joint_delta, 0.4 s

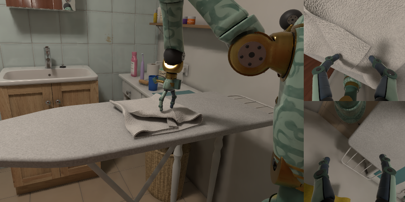R joints 88 8 -65 97 87 -115 -3, 352 45 1054, 0 0 -100, 0 100 0, 83, tips 0 -50 96, 0 49 97. L joints 4 139 -56 136 107 -28 169, 145 389 932, -11 4 -99, 94 -31 -11, 51, tips 0 31 97, 0 -30 96. Torso joints 376. Camera -543 208 1195, 89 31 -33, 34 -94 5

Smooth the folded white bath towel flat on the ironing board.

R499500500501500500501500 L444493531489489508531491t500496500i500511500
